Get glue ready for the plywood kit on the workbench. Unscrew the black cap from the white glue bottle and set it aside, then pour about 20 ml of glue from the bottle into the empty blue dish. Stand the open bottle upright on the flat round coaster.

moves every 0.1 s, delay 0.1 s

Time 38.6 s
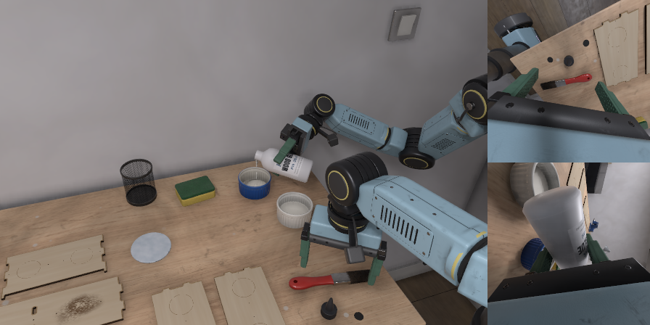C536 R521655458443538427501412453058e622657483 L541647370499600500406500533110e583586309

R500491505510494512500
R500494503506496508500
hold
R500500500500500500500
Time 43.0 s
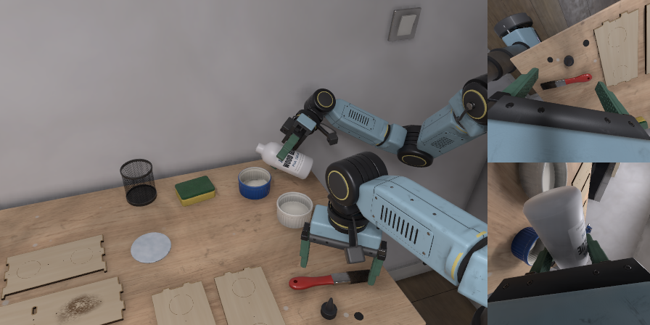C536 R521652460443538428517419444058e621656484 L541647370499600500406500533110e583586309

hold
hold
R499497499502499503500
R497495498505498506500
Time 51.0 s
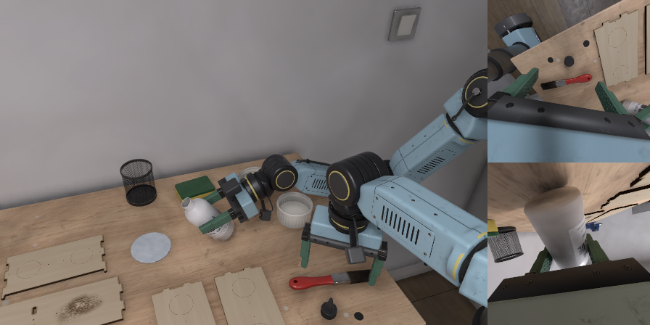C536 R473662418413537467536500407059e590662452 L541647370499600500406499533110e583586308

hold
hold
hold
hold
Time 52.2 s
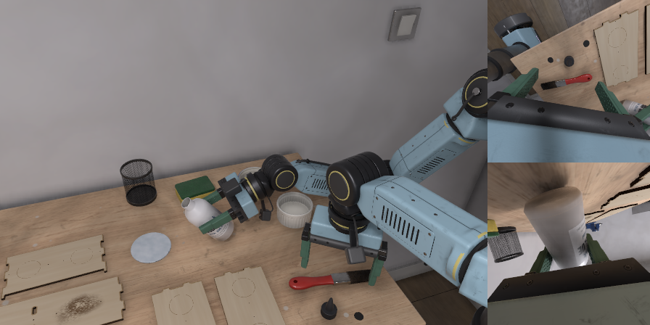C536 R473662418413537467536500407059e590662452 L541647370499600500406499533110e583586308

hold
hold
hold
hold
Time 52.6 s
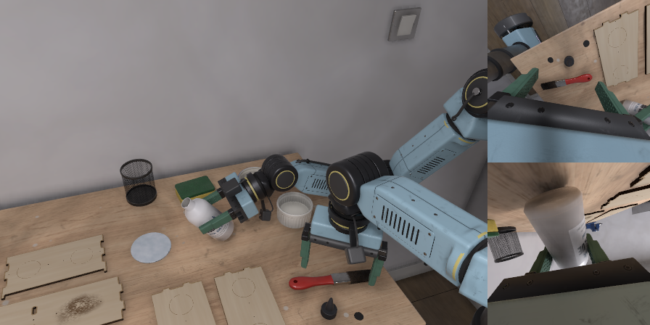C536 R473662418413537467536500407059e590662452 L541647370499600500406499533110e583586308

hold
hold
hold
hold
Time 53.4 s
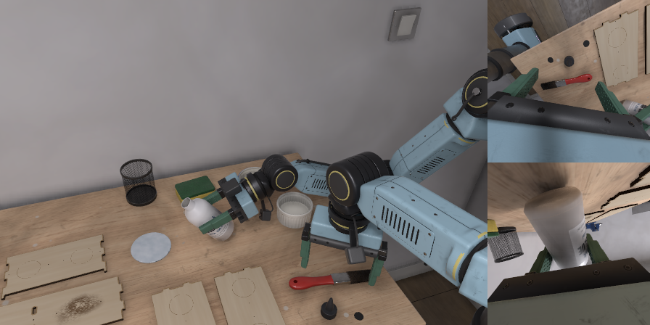C536 R473662418413537467536500407059e590662452 L541647370499600500406499533110e583586308

hold
R501495498500498499506 L497498501500500500496
R503485495500495499500e495497504 L493495502500501500500
R512471487500491500500 L489492503500502500496
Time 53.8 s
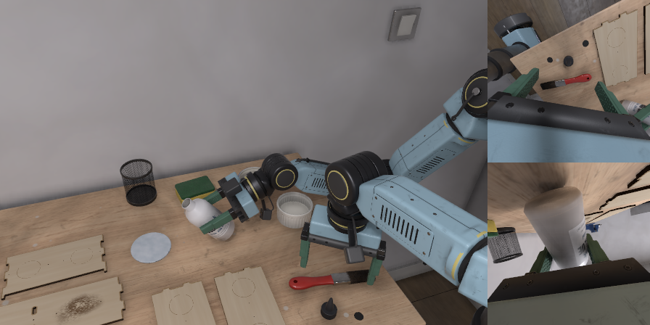C536 R473661418415538465538500407058e590662452 L540646370499600500406499533106e583586309

R526468479500487500500 L487491502500502500496
R539477474500483500500 L486490502500502500496
R548490471500481500500 L485490503500502500496
R552496470500481500500 L484491504500503500496
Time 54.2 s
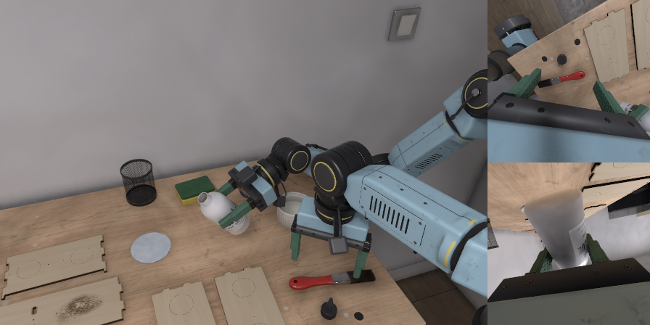C536 R486651409423538449556500417058e591661458 L534642371500600500407500536098e583585313

R553497470500481500500 L484492503500503500496
R553498470500481500500 L484492503500502501496
R554499471500480500500e517501513 L484492503500502501496
R555498471499480500500 L487494503500502500496
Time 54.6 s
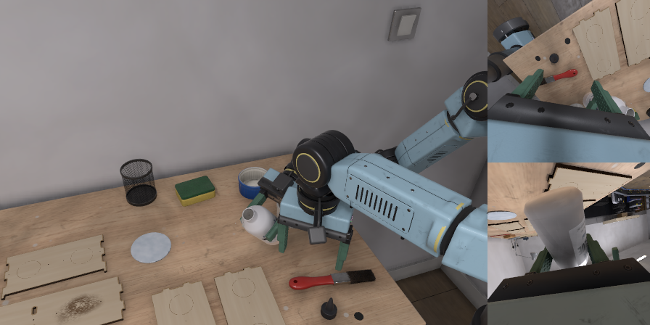C536 R508650396440539430576500435058e599662466 L527639372500600500408500539090e582584320

R553498472499481500500 L491496502500502500496
R543498477500485500500 L496498501500501500496
R531499483500489500500 L498499500500500501496
R517499491500494500500 L499500499500500501496
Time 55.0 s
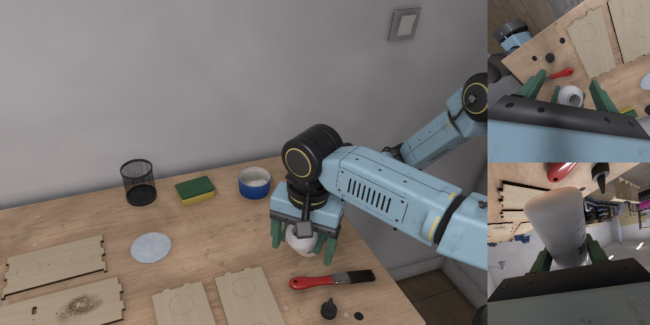C536 R528649386458538417589500455058e605662469 L524637373500600500409500541082e582584326

L500500499499500500496
R501500500500499500500 L500500500500500500496
R500500500 L500500501500500500496
L500500500500500500496
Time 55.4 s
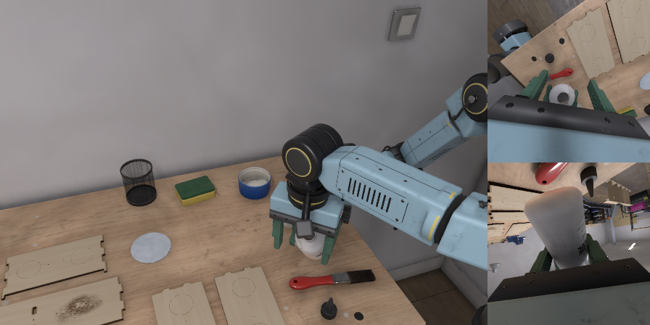C536 R531649385462538416591500459058e605662470 L524637373499600500409499542074e583584326

L501500500500500500496
L500500500500500500496
L500500500500500500496
L500500500500500500496
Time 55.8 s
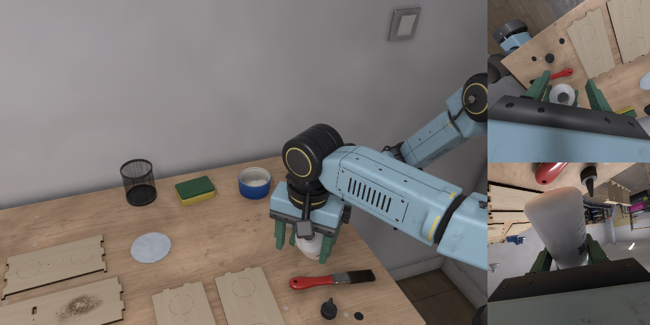C536 R531649384462538416591500459058e605662470 L524637373499600500409500541066e583584326

L500500500500500500496
L500500500500500500496
L500500500500500500496
L500500500500500500496
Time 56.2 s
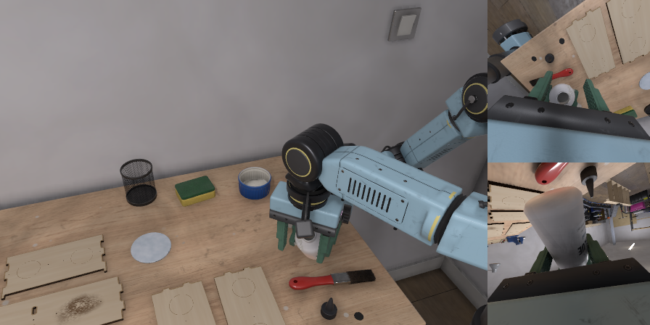C536 R531649384462538416591500459058e605662470 L524637373499600500409500542058e583584326

L500500500500500500496
L501500500500500500496
L501500500500500500496
L500500500500500500496
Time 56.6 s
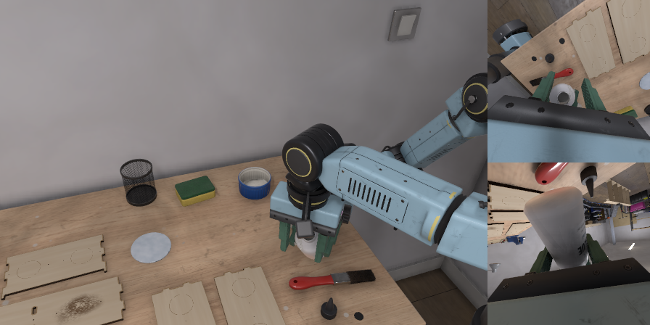C536 R531649384462538416591500459058e605662470 L524637373499600500409500542050e583584326

L499500500500500500496
L500500500500500500496
L500500500500500500496
L500500500500500500496
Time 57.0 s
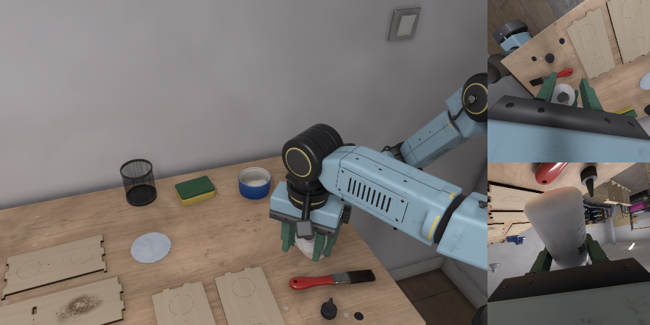C536 R531649384462538416591500459058e605662470 L524637373499600500409500542042e583584326

L500500500500500500496
L500500500500500500496
L500500500500500500496
L500500500500500500496
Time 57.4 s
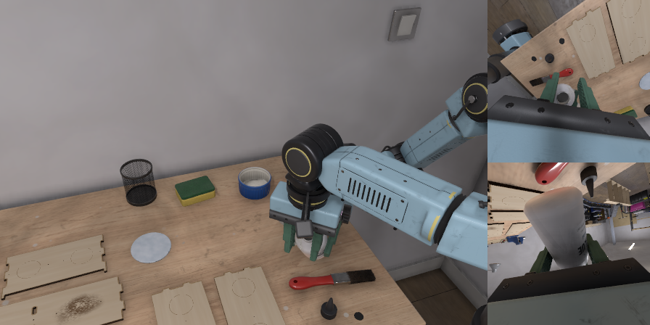C536 R531649384462538416591500459058e605662470 L524637373499600500409500541034e582584326

L501500500500500500496
L500500500500500500496
L500500500500500500496
L500500500500500500496
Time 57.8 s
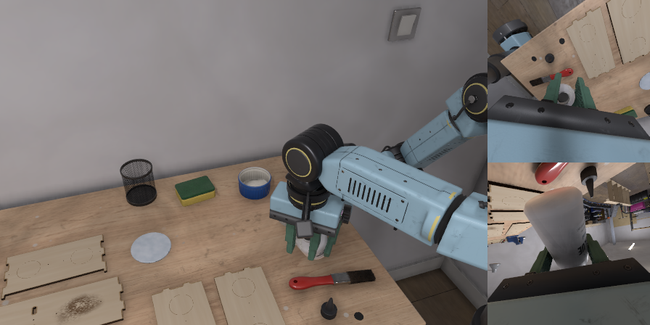C536 R531649384462538416591500459058e605662470 L524637373499600500409500541026e583584326

L500500500500500500496
L500500500500500500496
L500500500500500500496
L500500500500500500496
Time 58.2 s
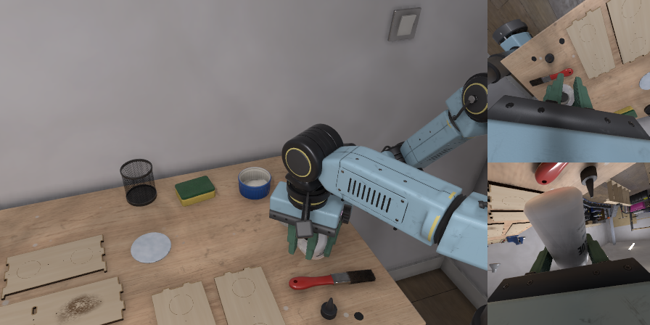C536 R531649384462538416591500459058e605662470 L524637373499600500409500541018e583584326

L500500500500500500496
L500500500500500500496
L501500500500500500496
hold
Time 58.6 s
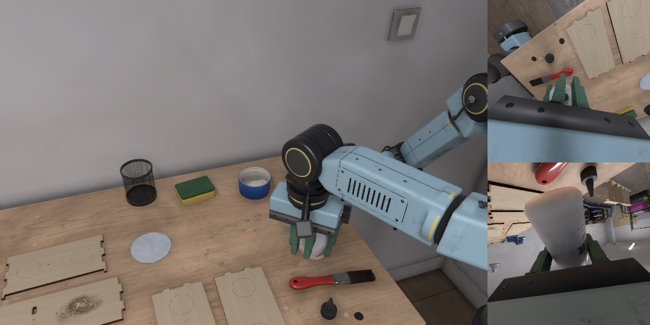C536 R531649384462538416591500459058e605662470 L524637373499600500409500541010e583584326

L500500500500500500497
hold
L500500500500500500497
L501500503
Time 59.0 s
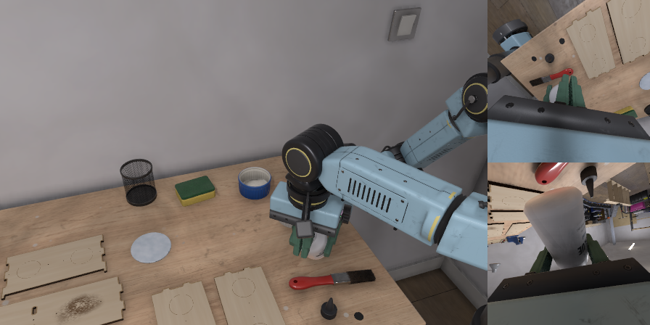C536 R531649384462538416591500459058e605662470 L524637373499600500409500541000e583584326

L502500506
L503500508
L504500507
L504498507
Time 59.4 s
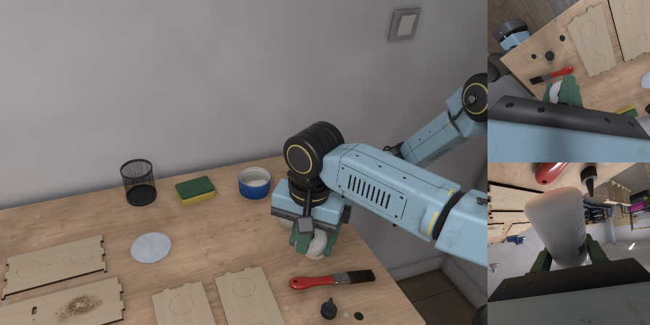C536 R531649384462538416591500459058e605662470 L525637375499600499409500541000e583584327

L505497510
L506495513
L506494512
L506493512
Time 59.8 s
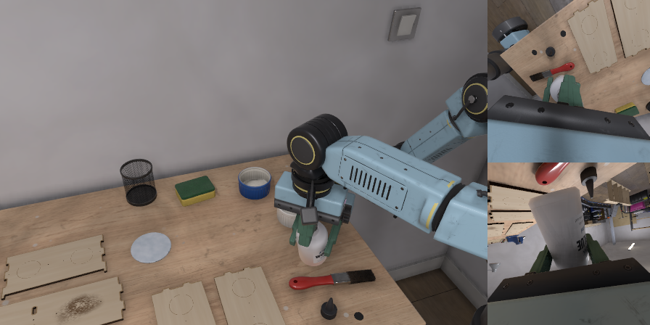C536 R531649385462538416591500459059e606662471 L526635378499600499409500541000e583583329

L506493512
L506495512
L505496511
L505496510
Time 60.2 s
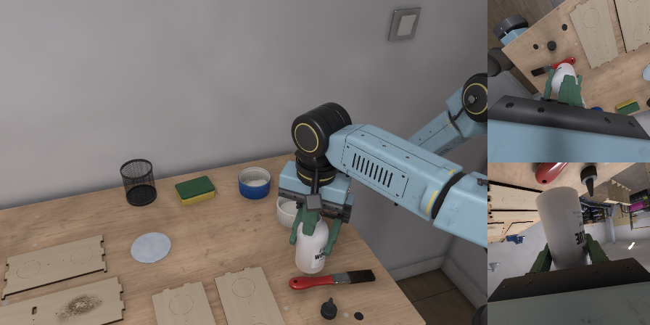C536 R531649385462538416591500459059e606662471 L528633383499600499409500541000e583581332

L504498508
L503499505
hold
L502500504
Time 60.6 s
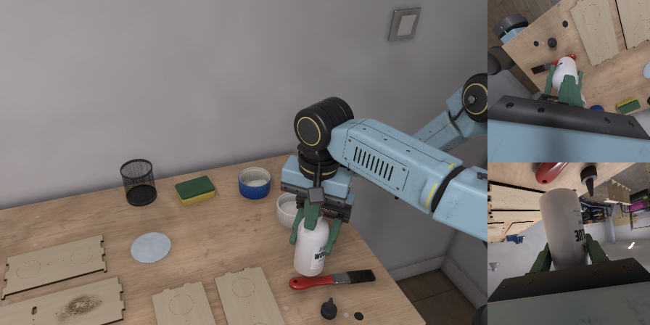C536 R531649385461537416591500459058e606662471 L529632384499600499409499541000e584581333

hold
hold
hold
hold
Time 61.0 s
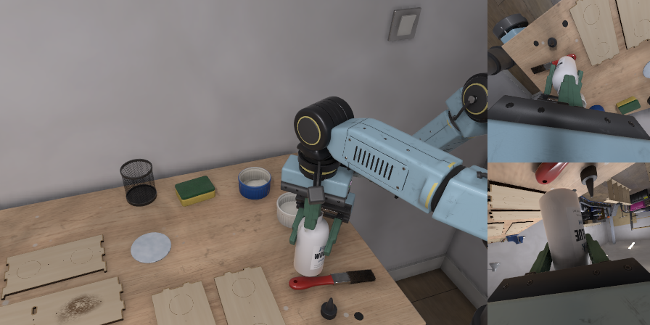C536 R531649385461537416591500458058e606662471 L529632385499600499409500541000e584581334

hold
hold
hold
hold
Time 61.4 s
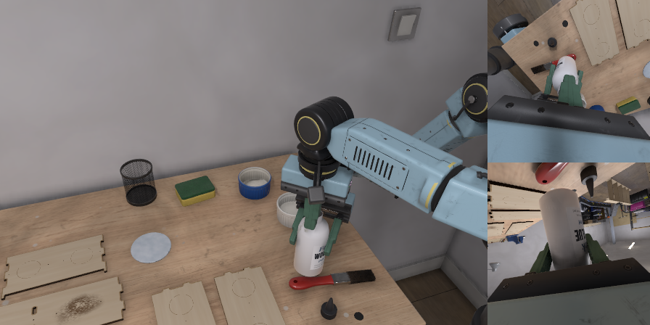C536 R531649385461537416591500458058e606662471 L529632385499600499409500541000e584581334

hold
hold
hold
hold
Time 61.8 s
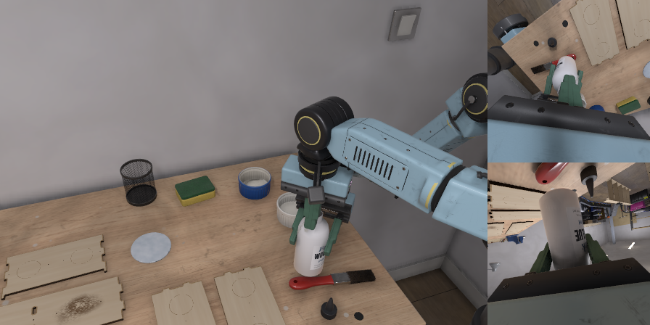C536 R531649385461537416591500458058e606662471 L529632385499600499409500541000e584581334

hold
hold
hold
hold
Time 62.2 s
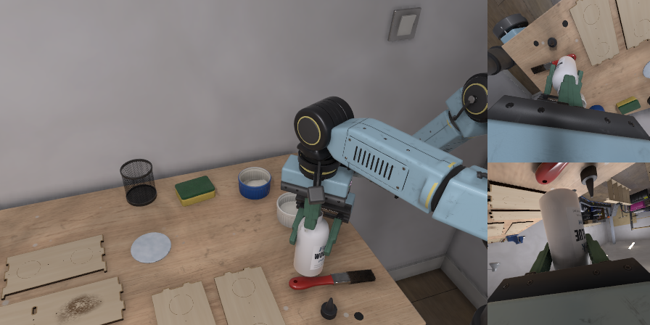C536 R531649385461537416591500458058e606662471 L529632385499600499409500541000e584581334

hold
hold
hold
hold
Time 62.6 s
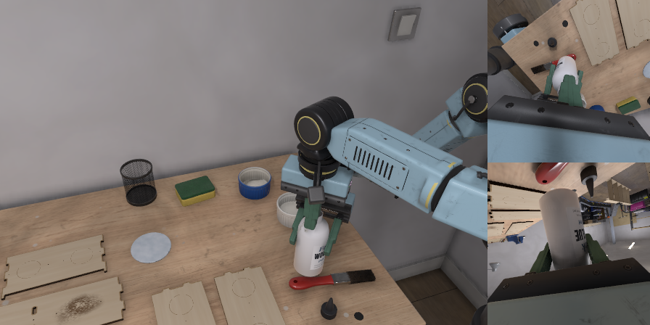C536 R531649385461537416591500458058e606662471 L529632385499600499409500541000e584581334

hold
hold
hold
hold
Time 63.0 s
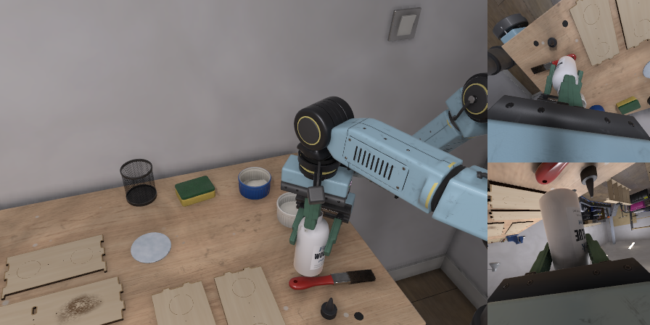C536 R531649385461537416591500458058e606662471 L529632385499600499409500541000e584581334

hold
hold
hold
hold
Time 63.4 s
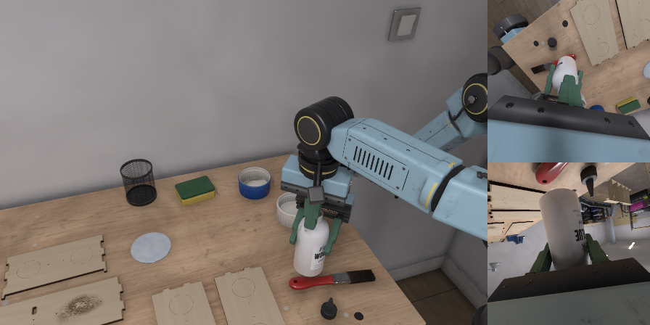C536 R531649385461537416591500458058e606662471 L529632385499600499409500541000e584581334

hold
hold
hold
hold
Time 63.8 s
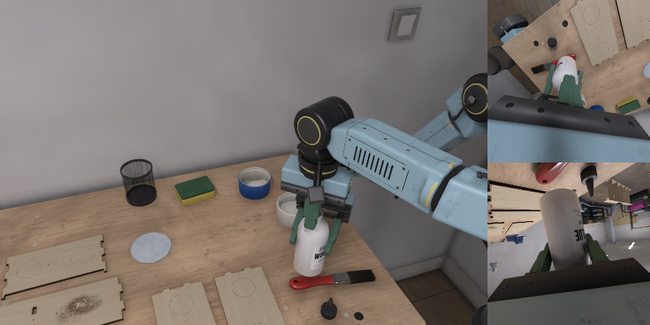C536 R531649385461537416591500458058e606662471 L529632385499600499409500541000e584581334

hold
hold
hold
hold
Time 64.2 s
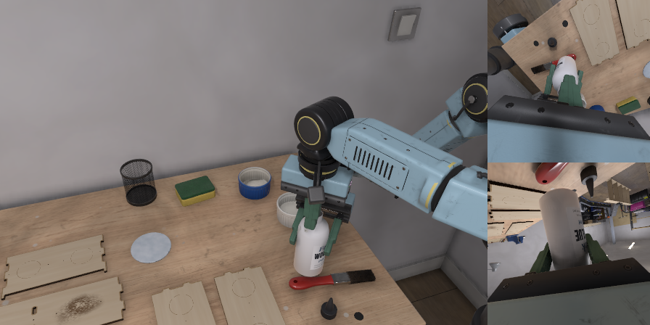C536 R531649385461537416591500458058e606662471 L529632385499600499409500541000e584581334

hold
hold
hold
hold
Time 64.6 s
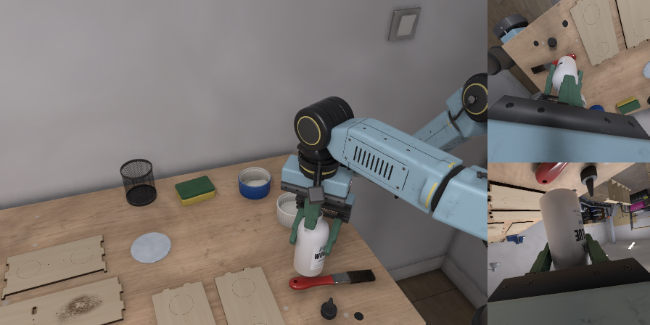C536 R531649385461537416591500458058e606662471 L529632385499600499409500541000e584581334

hold
hold
hold
hold
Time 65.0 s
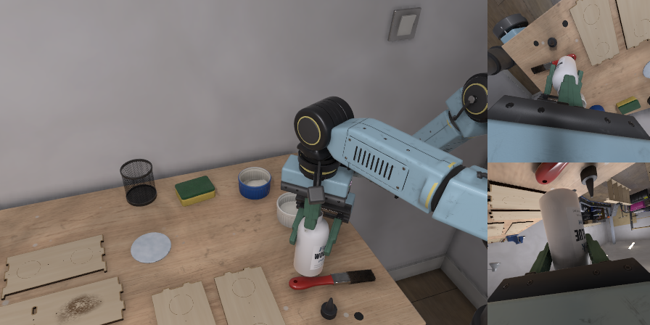C536 R531649385461537416591500458058e606662471 L529632385499600499409500541000e584581334

hold
hold
hold
hold
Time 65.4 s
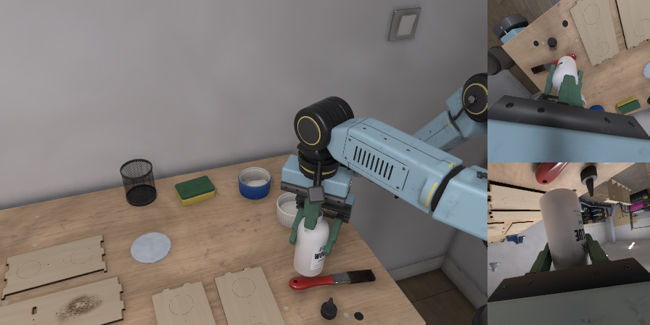C536 R531649385461537416591500458058e606662471 L529632385499600499409500541000e584581334

hold
hold
hold
hold
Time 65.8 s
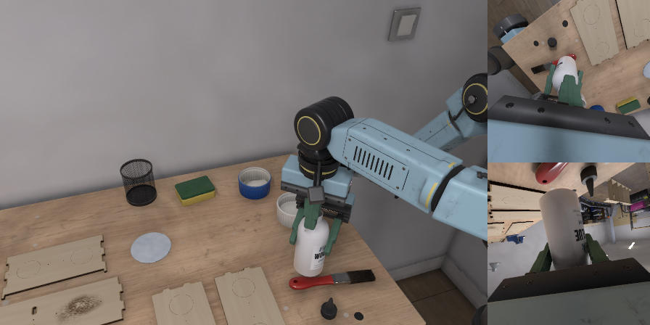C536 R531649385461537416591500458058e606662471 L529632385499600499409500541000e584581334

hold
hold
hold
hold
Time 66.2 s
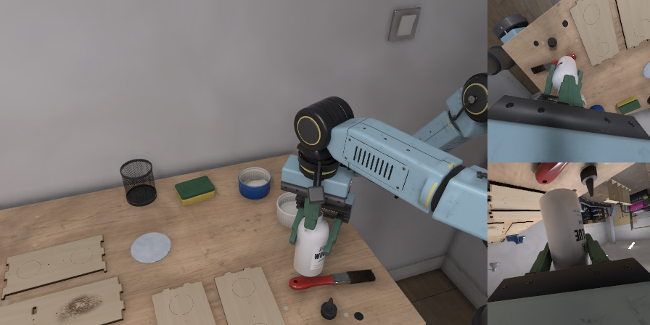C536 R531649385461537416591500458058e606662471 L529632385499600499409500541000e584581334

hold
hold
hold
hold
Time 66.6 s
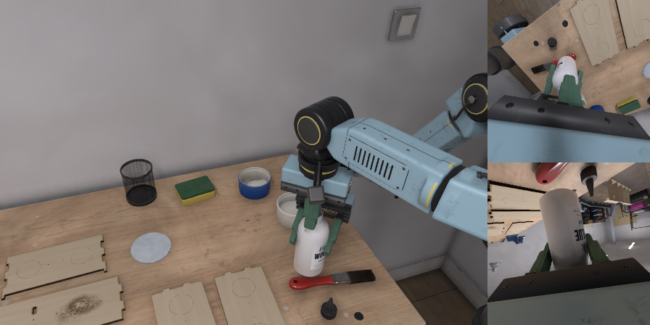C536 R531649385461537416591500458058e606662471 L529632385499600499409500541000e584581334

R499500498501500499504 L499497496
L496491489501500499528
L494478482
R498500500 L497467479500500500540
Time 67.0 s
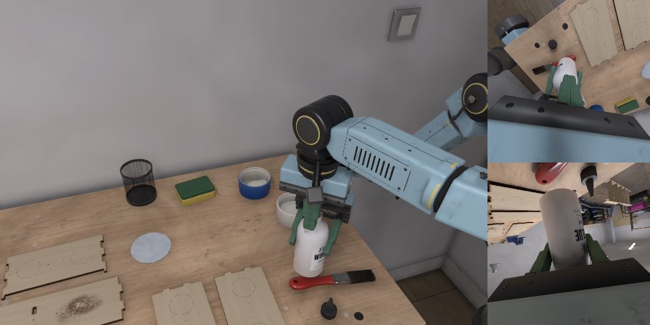C536 R531649384462538416591499458058e605662470 L528629382500600499409500541007e584580332

R489500504500503500500 L507465475500500500540
R476499507500506500500 L515471471500500500540
R461499511500510500500e485500489 L515479473500500500540
R450499515500512500500e481499486 L512486480500500500540
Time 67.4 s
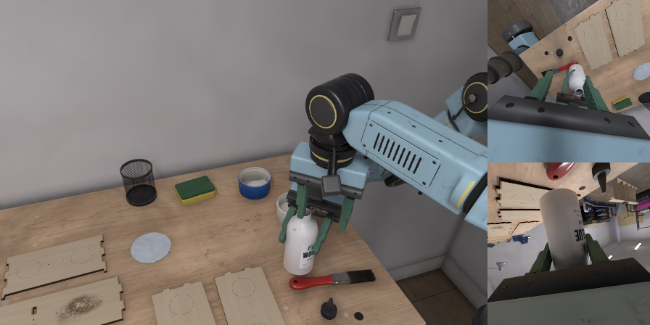C536 R524649386457538418588499453058e603661469 L532616371499600500409499541067e584572321

R445500517500514500500 L507493490500500500536
R444499517501514500500
R444499517501514500500
R444499518500514500500
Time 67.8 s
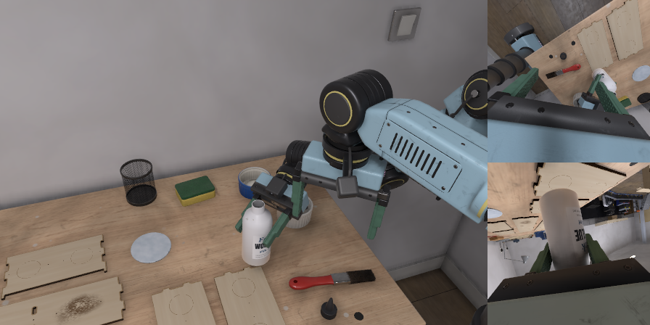C536 R500649393442539428578500437058e593660463 L534613367499600500409499541110e585570313

R445500518500514500500
R445499518500515500500
R445500518501515500500
R446502517501514500500
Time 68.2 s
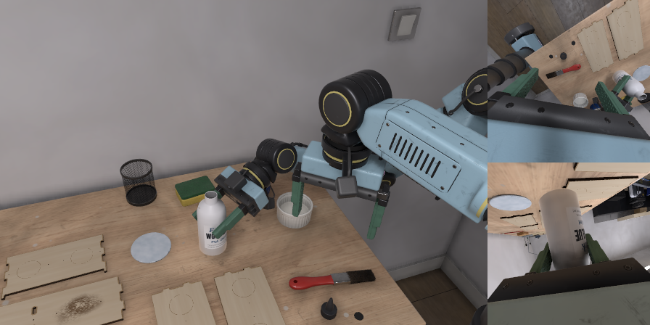C536 R479649400430539440565500424058e582656457 L534613367499600500409499541110e585570314

R448505517500514500500
R451509517500513499500
R454513516500512499500
R458516514501511500500
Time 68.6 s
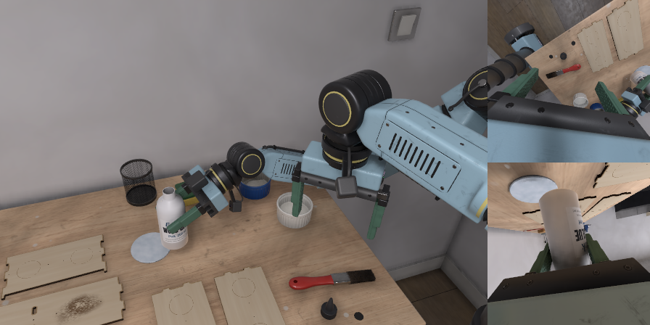C536 R455652408420541456548500412058e571649448 L534613367499600500409499541110e585570314

R467515511501509500500
R478511508500507500500
R489506504500504500500 L501500500
R497502502
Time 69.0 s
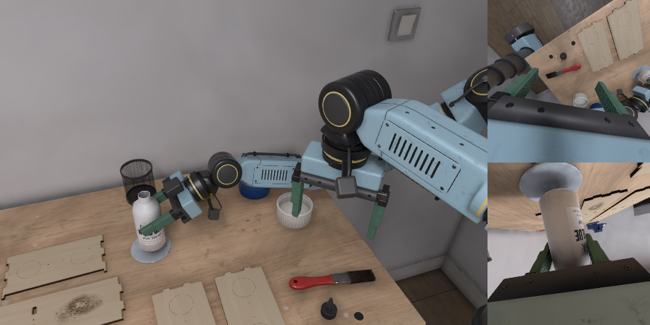C536 R442658412415541466537500407058e563640442 L534613367499600500409499541110e585570314

hold
hold
R499502501
R498505501
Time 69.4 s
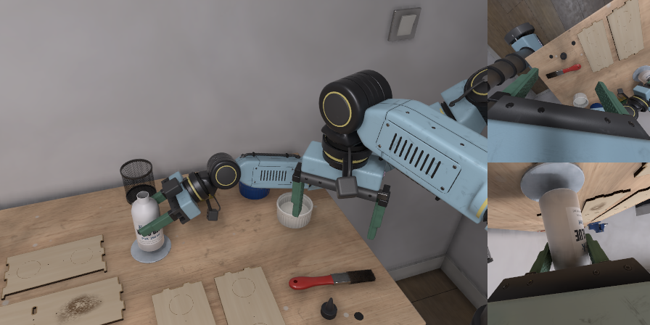C536 R442658412415541467537500407058e562640441 L534613367499600500409499541110e585570313

R498507502
R499508501
R499507501
R500504500
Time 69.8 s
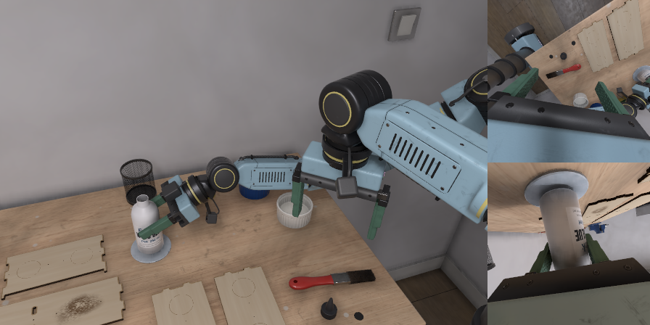C536 R441661413415541467537500407058e562639441 L534613367499600500409499541110e585570313

hold
hold
hold
R500502500500500500539
